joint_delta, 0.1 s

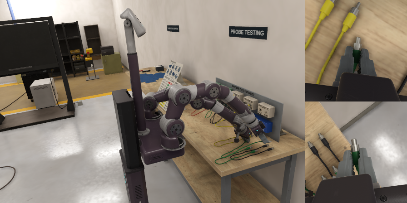R joints -1 19 59 56 -46 20 68, 603 -233 135, 49 -24 -84, -44 -90 -1, 13. L joints -29 69 29 29 -43 38 80, 644 -34 18, 51 19 -84, 34 -94 0, 13. Torso joints 741. Base. Camera -271 -1154 867, 23 91 -35, 95 -28 -10

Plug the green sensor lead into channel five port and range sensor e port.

R500500500500500500500487 L501487503507502502497487
